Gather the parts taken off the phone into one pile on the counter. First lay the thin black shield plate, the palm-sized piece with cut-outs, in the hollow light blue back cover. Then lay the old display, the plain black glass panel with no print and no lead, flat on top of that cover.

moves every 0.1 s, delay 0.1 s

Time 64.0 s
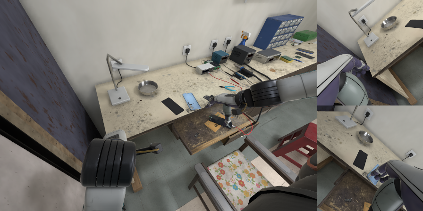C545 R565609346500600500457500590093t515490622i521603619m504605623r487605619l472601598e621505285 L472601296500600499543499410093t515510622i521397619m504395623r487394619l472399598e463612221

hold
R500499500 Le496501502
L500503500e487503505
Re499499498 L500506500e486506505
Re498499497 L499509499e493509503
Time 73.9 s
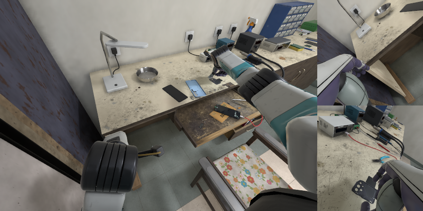C545 R591615429489598517585501553027t516517607i516579605m506537586r492531578l481532571e577558324 L473601295500600499543499410093t515510622i521397619m504395623r487394619l472399598e459613222

hold
R500499500
hold
R500499500
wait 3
R500499500
R500498500e503501500 L500502500e500503501
Re505503499 L500506500e500507501
Re506506499 L500508499e500509500
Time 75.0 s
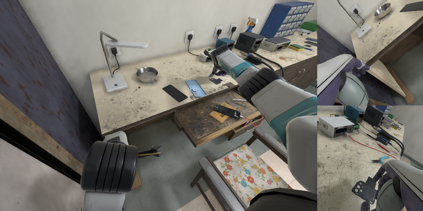C545 R591614430489598517585501553027t516517607i516579605m506537586r492531578l481532571e577558325 L473601295500600499543499410093t515510622i521397619m504395623r487394619l472399598e459613222

Re506509499 L500510499e501511500
Re507510499 L500513500e501514500
R501499499e507512499 L500515500e501516501
Re507513500 L500516500e501517501
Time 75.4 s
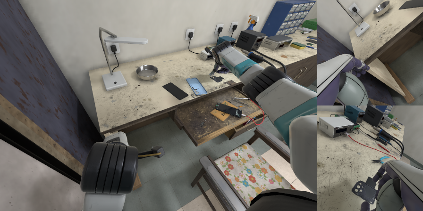C545 R591609429489598517585500553027t516517607i516579605m506537586r492531578l481532571e580556324 L473601294500600499543499410093t515510622i521397619m504395623r487394619l472399598e460613221

Re507514500 L500518500e501519501
R500498500e507514501 L500520500e501521500
Re506515501 L500521499e501521500
Re506515501 L500521499e501521500
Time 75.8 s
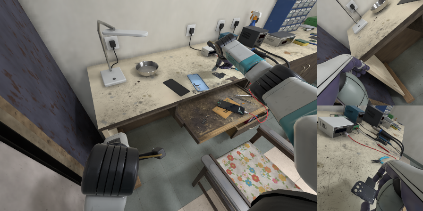C545 R592600428489598517585500553027t516517607i516579605m506537586r492531578l481532571e583554323 L474601294500600499543499410093t515510622i521397619m504395623r487394619l472399598e460613220

Re505515501 L500521499e501521500
Re505514502 L500520500e501521501
Re504514502 L500520500e501521501
R500500499e504514502 L500519500e501520501
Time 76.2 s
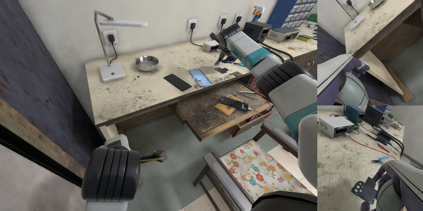C545 R592591427489598517585500553027t516517607i516579605m506537586r492531578l481532571e586551322 L474601292500600499543499410093t515510622i521397619m504395623r487394619l472399598e461613219

Re503513502 L500517499e501519501
Re502511502 L500515499e501517501
R500500500e501510502 L500513500e501514501
R500500500e501508502 L500511500e501511500
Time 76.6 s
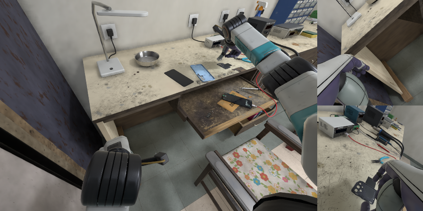C545 R593583425489598517585500553027t516517607i516579605m506537586r492531578l481532571e588549321 L475600291500600499543499410093t515510622i521397619m504395623r487394619l472399598e462613218

R500500500e501506501 L500509500e500509500
Re501504501 L500506499e500507500
L500503499
L500501500
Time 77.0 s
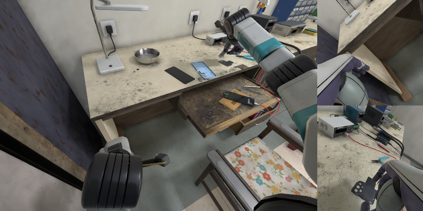C545 R594579424489598517585500553027t516517607i516579605m506537586r492531578l481532571e589547321 L476600290500600499543499410093t515510622i521397619m504395623r487394619l472399598e463613217

hold
hold
R501507505500502500500
R503513510500503500500
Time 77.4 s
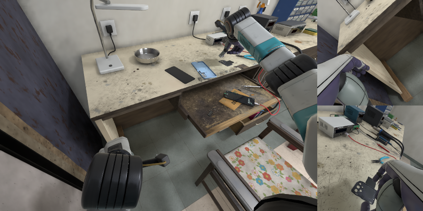C545 R594579425489598517585501552027t516517607i516579605m506537586r492531578l481532571e589547321 L476600290500600499543499410093t515510622i521397619m504395623r487394619l472399598e463613217

R504515512500503500500
R506514512500503500500
R505513510
R503512507501502500500
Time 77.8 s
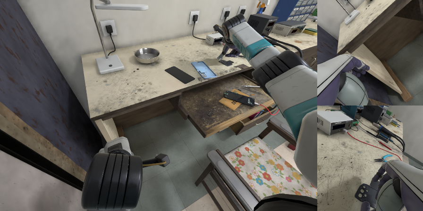C545 R596585430489598517587501548027t516517607i516579605m506537586r492531578l481532571e582547325 L476600290500600499543499410093t515510622i521397619m504395623r487394619l472399598e463613217

R502513503
R501512500
R500510499
R500508499
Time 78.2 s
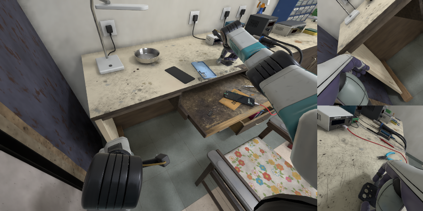C545 R597591431489598518588501547027t516517607i516579605m506537586r492531578l481532571e578547327 L476600290500600499543499410093t515510622i521397619m504395623r487394619l472399598e463613217

hold
R500505500
Rt499500500
hold
Rt500502499i500498500
Rt501504498i501495500
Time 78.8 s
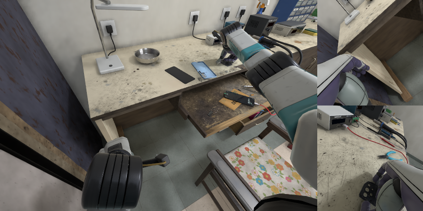C545 R596591431489598518588501547026t516518606i516579605m506537586r492531578l481532571e578548327 L476600290500600499543499410093t515510622i521397619m504395623r487394619l472399598e463613217

Rt501504498
Rt500504498i500495500
Rt500505499i500496500
Rt499500500i500496501
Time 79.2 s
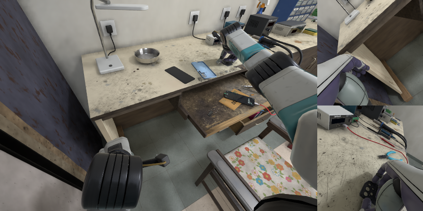C545 R597592431490598519588500547019t517522604i517575605m506537586r492531578l481532571e578548327 L476600290500600499543499410093t515510622i521397619m504395623r487394619l472399598e463613217

Rt500501500i500499500r500500499
Rt500504499i500496499m500499498r500500498l501500499
Rt501507498i501494498m500498496r500499496l502499496
Rt500508498i501493498m500498496r500499496
Rm500498496r500499496l502499496
Rm500498496r500499496l502499496
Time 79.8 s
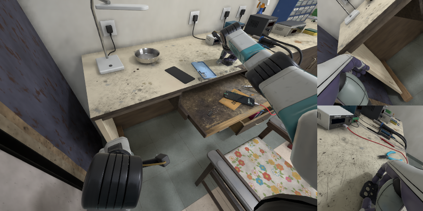C545 R597592431490598519588500547017t517523604i517575605m506535583r492530575l483531567e578548327 L476600290500600499543499410093t515510622i521397619m504395623r487394619l472399598e463613217

Rm500499496r500499496l501499496
R500500500m500499496r500499496l501499496
R500497500m501499496r500499496l501500497
R500493500m501499496r500499496l501500497
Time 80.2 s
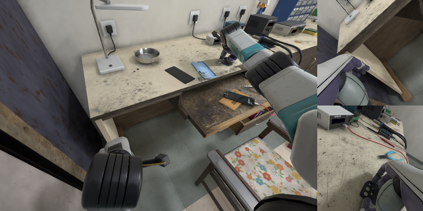C545 R597591431490598518588501547017t517523605i517575605m506533578r492529571l484530562e578548327 L476600290500600499543499410093t515510622i521397619m504395623r487394619l472399598e463613217

R500489499t501506498i501494498m500499496r500499496
R500487499t501504499i501496499m500500496r500500496l500501499
R500486500t500503499i500497499m500501499r500501498
R500486500m500501501l500501502
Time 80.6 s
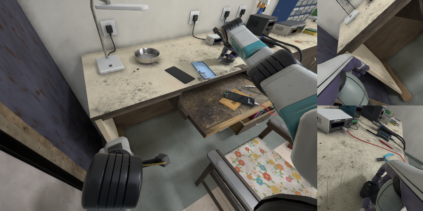C545 R597587431489598518588501547016t517523605i517575605m507532573r492528567l484530558e579547327 L476600290500600499543499410093t515510622i521397619m504395623r487394619l472399598e463613217

R500487499m500501503r499501500l500500503
R500492499l500500503
hold
hold
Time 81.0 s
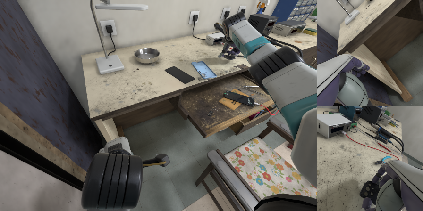C545 R597583431489598518588501547017t517523604i517575605m507533575r492529568l483531560e579545327 L476600290500600499543499410093t515510622i521397619m504395623r487394619l472399598e463613217

R495497496500495500500
R490494492500490500500
R487494488500486500500i500496499m500500501r500500499
R483496487500483500500t501504499i501495499m500499500
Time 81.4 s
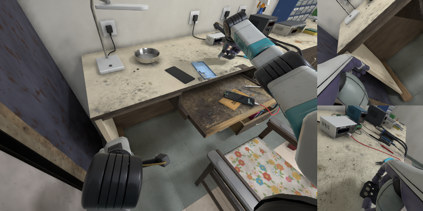C545 R594581429488598517583500556017t517523604i517575605m507533575r492529568l483531560e583547325 L476600290500600499543499410093t515510622i521397619m504395623r487394619l472399598e463613217

R482498486500482500500t501505499m500499498r500500497l501500500
R482499485499482500500t500506498i501494498m500499496r500500496l501500498
R482498485499482500500i501493498
R482499486500482501500t500507498m500500497r500500496l501500498
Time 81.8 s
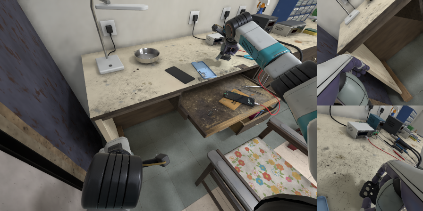C545 R585581423485598513565500576016t517523605i517575605m507532573r492529566l483531559e593550318 L476600290500600499543499410093t515510622i521397619m504395623r487394619l472399598e463613217

R482499487500482501500e517496488
R482499487500481501500m500500498
R481500487500481501500
R481501486500482500500
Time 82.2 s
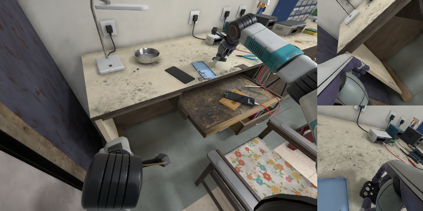C545 R577581417481598508542500591016t517523605i517575605m507532570r492529564l483531557e600549312 L476600290500600499543499410093t515510622i521397619m504395623r487394619l472399598e463613217

R482501486500482500500t500506498
R482500486499482500500t500505498i501494498
R482500487499482501500t500506498
R483501488500482501500t500504499i500496499m500500501
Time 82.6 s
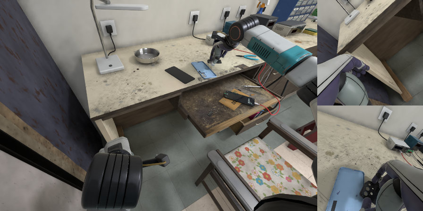C545 R568581411480598503516501599016t517523604i517575605m507532570r492529564l483531557e604548309 L476600290500600499543499410093t515510622i521397619m504395623r487394619l472399598e463613217

R483502488500483501500t500503499m500500503r499500500l501500502
R483503488500484500500m500501504r499500501l501500504
R485503490500486500500m500501504r499500502
R488504491500489500500m500501503l500501504
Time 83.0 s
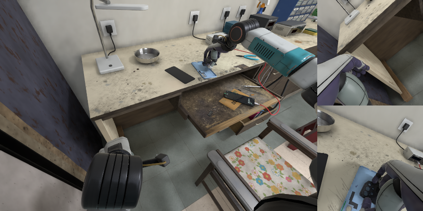C545 R561582406480598498491500600016t517523604i517575605m507533573r492529566l483530559e606548307 L476600290500600499543499410093t515510622i521397619m504395623r487394619l472399598e463613217

R491507492500491500500
R493507494500492501500
R496504496m500500501r500501500
R499502498499499500500
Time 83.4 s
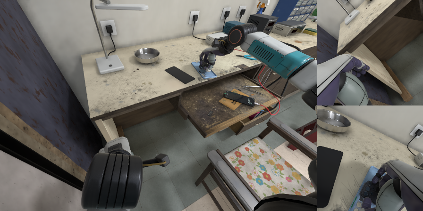C545 R557585403480598495478500598017t517523604i517575605m507533575r492529568l482531561e607549306 L476600290500600499543499410093t515510622i521397619m504395623r487394619l472399598e463613217

hold
R500499500500500500500
R500500500
R501504500
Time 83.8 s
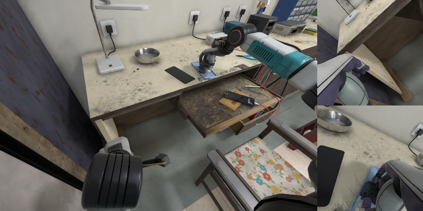C545 R557585402480598495478501597017t517523604i517575605m507533576r492530569l482531561e607549306 L476600290500600499543499410093t515510622i521397619m504395623r487394619l472399598e463613217

R502508499
R501509499
R500508500
R500507500
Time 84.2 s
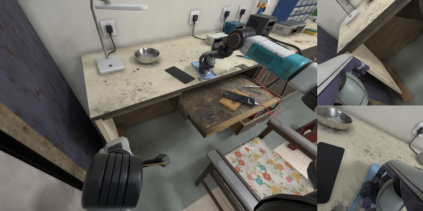C545 R557588402480598495478501597017t517523604i517575605m507533576r492530569l482531561e607550306 L476600290500600499543499410093t515510622i521397619m504395623r487394619l472399598e463613217

R500505499
R500502499
R500500500
hold
hold
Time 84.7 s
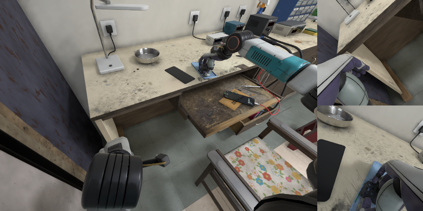C545 R558591402480598495478501597017t517523604i517575605m507533576r492530569l482531561e607550306 L476600290500600499543499410093t515510622i521397619m504395623r487394619l472399598e463613217

Rt500502499i501497499
Rt500501500i500499500
Rt500499500i500501500r500500501l500501500
Rr500501500l500501500
Ri500502500r500500499l500499500
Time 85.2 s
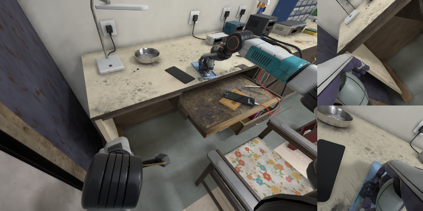C545 R558591402480598495478501597017t517523604i517575605m507533576r492530569l482531561e607550306 L476600290500600499543499410093t515510622i521397619m504395623r487394619l472399598e463613217

Rt499495502i499504501m500501505r500500503l500500504
Rt499495502m499502508r500500506
Ri500502500m499502508l501500506
Rm500502505r500500504l500500505
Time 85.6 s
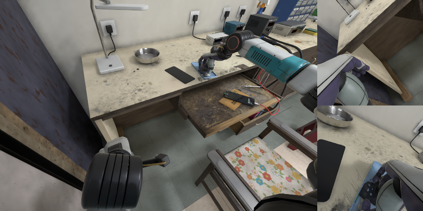C545 R558590402480598495478501597023t517519606i516579606m507534581r492530572l482531564e607550306 L476600290500600499543499410093t515510622i521397619m504395623r487394619l472399598e463613217

R500496499m500501503r499501503l500501502
R499491499l500501502
R499485500l500501502
R498480500r500500501
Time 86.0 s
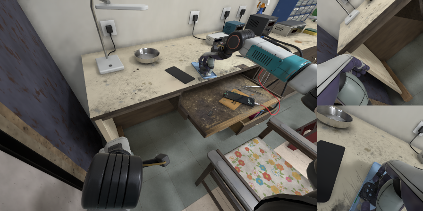C545 R557589402480598495478501597026t516517606i516579605m506536586r491531577l482532568e607550306 L476600290500600499543499410093t515510622i521397619m504395623r487394619l472399598e463613217

R494473498500506501500l500500502
R489469496499513503500
R486475495499517504500
R485484494500518505500
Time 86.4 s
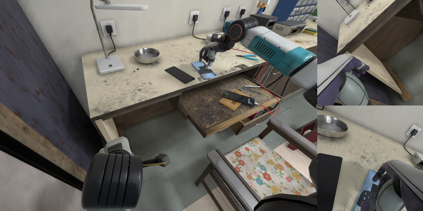C545 R555578402477597496487501599026t516517606i516579605m506536586r491531579l482532570e607547307 L476600290500600499543499410093t515510622i521397619m504395623r487394619l472399598e463613217

R485491493500519505500
R485493493500519505500
R483495494500518504500
R484497494501518504500
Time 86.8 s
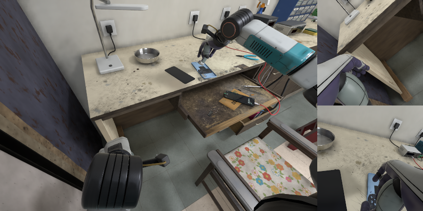C545 R548573399470595504515501599026t516517606i516579605m506536586r491531579l482532570e606548307 L476600290500600499543499410093t515510622i521397619m504395623r487394619l472399598e463613217

R483497494501519504500e492506506
R483498493501519504500
R483499493502518504500
R483500493502518504500
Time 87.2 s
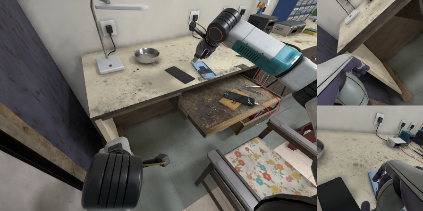C545 R541572397467593514542501591026t516517606i516579605m506536586r491531579l482532570e602550310 L476600290500600499543499410093t515510622i521397619m504395623r487394619l472399598e463613217

R483500493502519504500
R483501494503518504500
R484502494503517503500
R486504494502515503500
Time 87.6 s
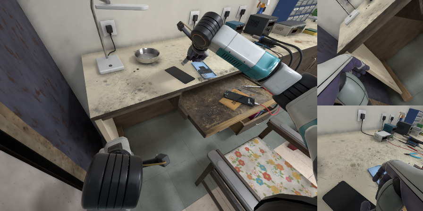C545 R534572395467590527565501576026t516517606i516579605m506536586r491531579l482532570e595556314 L476600290500600499543499410093t515510622i521397619m504395623r487394619l472399598e463613217

R488507495502512502500
R491508496501509501500
R495505498500505501500
hold
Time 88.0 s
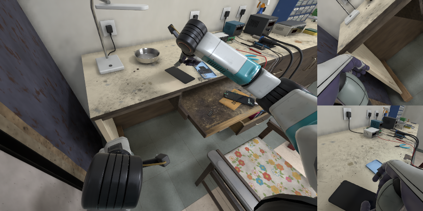C545 R529574393470588536579502562026t516517606i516579605m506536586r491531579l482532570e587561317 L476600290500600499543499410093t515510622i521397619m504395623r487394619l472399598e463613217

R500500499
hold
R500501500t499497501i499501502
R499507503t499494504i499504507
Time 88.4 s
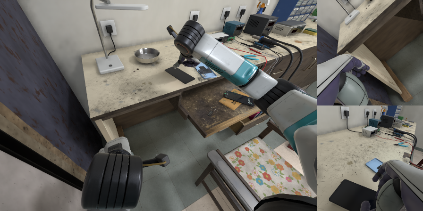C545 R529575393470588536579502561026t516517607i516579606m506536586r491531579l482532570e587562317 L476600290500600499543499410093t515510622i521397619m504395623r487394619l472399598e463613217

R497514507t499492509i499507510
R495517508
R496517507i500503504
R497516505
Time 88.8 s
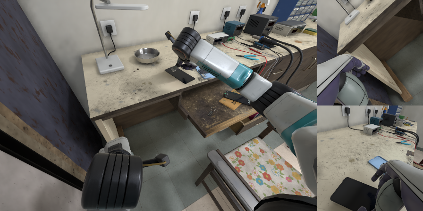C545 R527581395470588536579502561038t515509615i515586616m506536586r491531579l482532570e585564317 L476600290500600499543499410093t515510622i521397619m504395623r487394619l472399598e463613217

R499516504
R499514502e501502498
R500511500
R502506501t500499500
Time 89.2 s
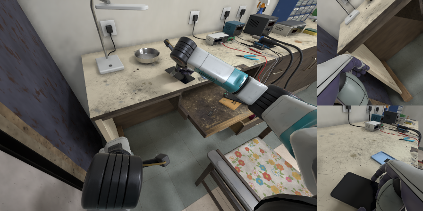C545 R526588397470588536579502561038t515509616i515587616m506536586r491531579l482532570e584566316 L476600290500600499543499410093t515510622i521397619m504395623r487394619l472399598e463613217

R504503502
R505504503
R505506504i499502500
hold
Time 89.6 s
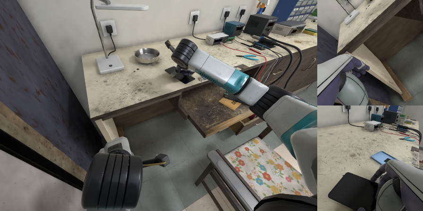C545 R528589398470588537579502561038t516507616i516584616m506536586r491531579l482532570e585566316 L476600290500600499543499410093t515510622i521397619m504395623r487394619l472399598e463613217

Rt498501500i499505500
R502506501
Ri499506501
Rt498502500i499505500
Rt498505494i499500494
Rt499503497i499498493
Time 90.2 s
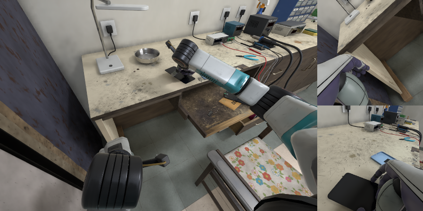C545 R528589399470588537579502561038t516508616i516584616m506536586r491531579l482532570e586566316 L476601290500600499543499410093t515510622i521397619m504395623r487394619l472399598e463613217

Rt499501500
Rt499505502i500494503m500500499r500500498l501500499
Rt499511501i502489504m500498496r500499496l501499497
R499503500500500499500t498515499i502485502l502499496
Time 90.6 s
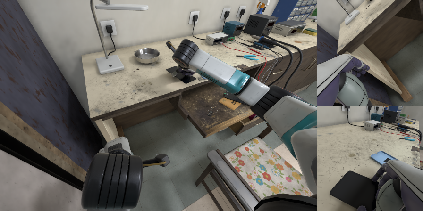C545 R529589399470588536579502561036t517510614i515584613m506536586r491531578l482532570e586566316 L476600290500600499543499410093t515510622i521397619m504395623r487394619l472399598e463613217

R499503500m500498496r500499496l502499496
R499501500t499515497i502485498m500498496r500499496l502500496
R499498500t499515497i502485497m500499496r500499496l501499496
R499495500m501499496r500499496l501499496
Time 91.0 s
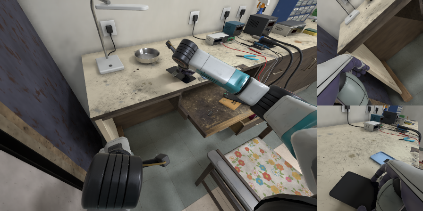C545 R529589398471588536579501561034t516510614i516584615m506533580r491530574l484531564e586566315 L476600290500600499543499410093t515510622i521397619m504395623r487394619l472399598e463613217

R499491500m501499496r500499496l501499496
R499488500m500499496r500499496
R500486500m500499496r500499496
R501485499m500500496r500499496l500501499
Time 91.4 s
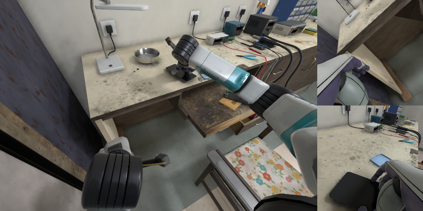C545 R528585399470588536579502561033t515510614i516584614m507532575r492529569l484530559e585565316 L476600290500600499543499410093t515510622i521397619m504395623r487394619l472399598e463613217

R501489499
R500495499m500500497r500500496l500501499
hold
R500499500
hold
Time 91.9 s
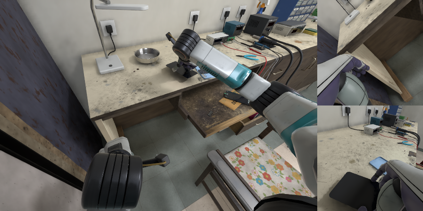C545 R528582398470588536579502561033t515510614i516584614m507532571r492528566l484531557e585564317 L476600290500600499543499410093t515510622i521397619m504395623r487394619l472399598e463613217

R507498502500502500500
R517495505500505500500
R529495509501508500500
R538496511501510501500e515491496
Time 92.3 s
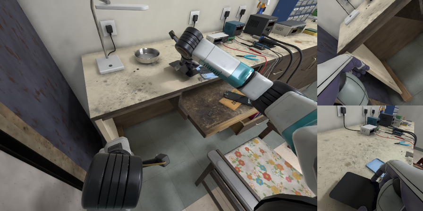C545 R533580400472588538582502557033t515510614i516584614m507532570r492528566l484531557e586563317 L476600290500600499543499410093t515510622i521397619m504395623r487394619l472399598e463613217

R541498512501511501500e515490495
R539500512501510500500
R533502510500509500500
R528503508500508500500
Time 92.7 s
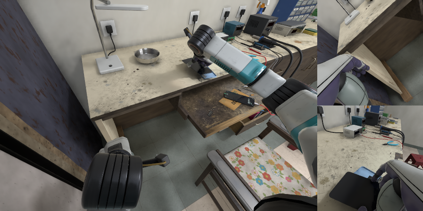C545 R551580406478588543590502544033t515510614i516584614m507532570r492528566l484531557e591560315 L476601290500600499543499410093t515510622i521397619m504395623r487394619l472399598e463613217

R523505507501506500500t502515497m500501499r500500497
R519507505501505500500
R513505503500504500500
R505502501500502499500
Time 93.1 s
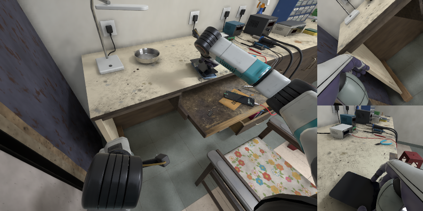C545 R560583408481587545593502536033t516510614i516584614m507532570r492528565l483531556e594560313 L476601290500600499543499410093t515510622i521397619m504395623r487394619l472399598e463613217

hold
hold
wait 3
R500500499
hold
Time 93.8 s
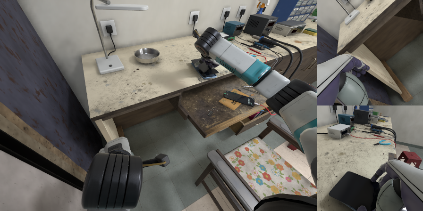C545 R561583408482587545594501535033t516510614i516584614m507532570r492528565l483531556e594560313 L476601290500600499543499410093t515510622i521397619m504395623r487394619l472399598e463613217

hold
R500500500
R500503501500499500500
R499506501500498500500
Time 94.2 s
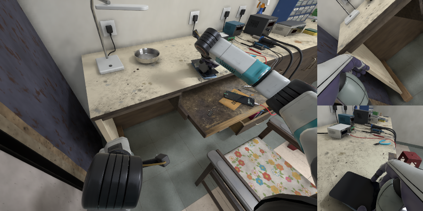C545 R561584409482587545594501535033t516510614i516584614m507532570r492528565l483531556e594560313 L476601290500600499543499410093t515510622i521397619m504395623r487394619l472399598e463613217

R499505500500498500500
R499503500
R500502501
R500502501
